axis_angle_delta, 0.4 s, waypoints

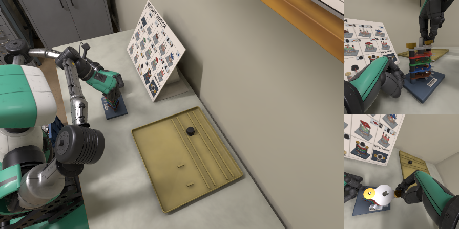R 480 31 128, 0 0 -100, 84 -54 0, 0, tips 5 45 121, 25 52 126, 6 52 125, -10 43 56, -22 42 51. L 517 128 22, 7 -74 -67, -78 38 -50, 0, tips 21 -44 80, 17 -48 125, 6 -44 74, -10 -40 67, -22 -39 60. Base. Camera 432 -577 806, 27 51 -82, 89 -45 2

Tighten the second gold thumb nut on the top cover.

right position: 0.0 0.3 -0.2; rotation: 0.76 0.35 -0.54 0.1; gripper: 3.5; thumb: 0.9 -2.6 0.3; index: 0.0 2.1 -0.1; middle: 0.0 1.8 0.0; ring: 0.0 -0.2 1.0; little: 0.1 -0.3 0.8
left position: 0.0 0.0 -0.8; rotation: 0.35 0.90 -0.25 0.7; thumb: 0.0 0.0 0.1; index: 0.1 0.7 -0.3; ring: 0.0 0.0 0.0; little: 0.0 0.0 0.0
base: 0.0 0.0 0.0
